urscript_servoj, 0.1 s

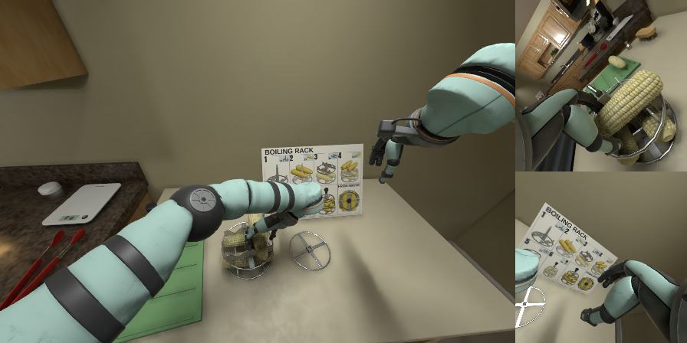R joints 144 97 -115 130 -122 96 -132, 398 -300 1232, 0 0 -100, 94 -34 0, 52, tips 13 7 104, 18 72 105, 3 71 105. L joints 102 -7 -103 48 -132 145 -66, 416 -48 966, -2 14 -99, 20 -97 -14, 55, tips 13 -5 104, 20 -74 105, 8 -71 105. Torso joints 305. Base. Camera 117 -10 1449, 80 -7 -59, -8 -100 0
servoj([2.5144, 1.6911, -2.0012, 2.2667, -2.1290, 1.6757, -2.3097]) # right
rq_move(90) # right
set_thumb([0.013, 0.007, 0.104]) # right
set_index([0.018, 0.072, 0.105]) # right
set_middle([0.003, 0.071, 0.105]) # right
servoj([1.7784, -0.1223, -1.7894, 0.8425, -2.3100, 2.5361, -1.1501]) # left
rq_move(82) # left
set_thumb([0.013, -0.005, 0.104]) # left
set_index([0.020, -0.074, 0.105]) # left
set_middle([0.008, -0.071, 0.105]) # left
set_torso([0.305])
set_base([0.000, 0.000, 0.0000])

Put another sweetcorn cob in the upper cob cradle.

rq_move(89) # right
set_thumb([0.013, 0.006, 0.105]) # right
set_index([0.018, 0.071, 0.105]) # right
set_middle([0.003, 0.072, 0.105]) # right
servoj([1.7784, -0.1223, -1.7895, 0.8422, -2.3098, 2.5359, -1.1513]) # left
rq_move(75) # left
set_thumb([0.013, -0.006, 0.105]) # left
set_index([0.020, -0.079, 0.105]) # left
set_middle([0.007, -0.072, 0.105]) # left
set_base([0.000, 0.000, -0.0001])
